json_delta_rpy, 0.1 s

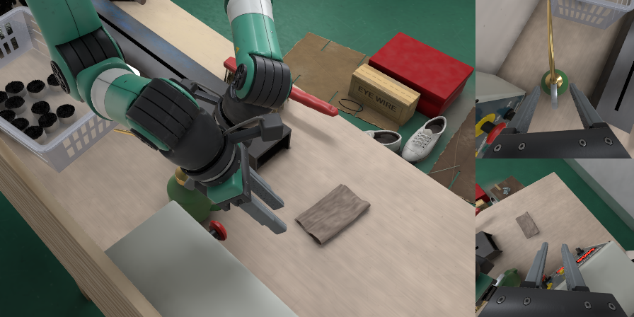R 464 -154 227, 35 40 -85, 75 -66 0, 28. L 269 -134 133, -37 -23 -90, -53 85 1, 61. Base. Camera 717 -462 852, -45 42 -79, 69 72 -1

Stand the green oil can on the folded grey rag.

{"left": {"position": {"x": -3.0, "y": -1.9, "z": -4.2}, "grip": 0.73}}
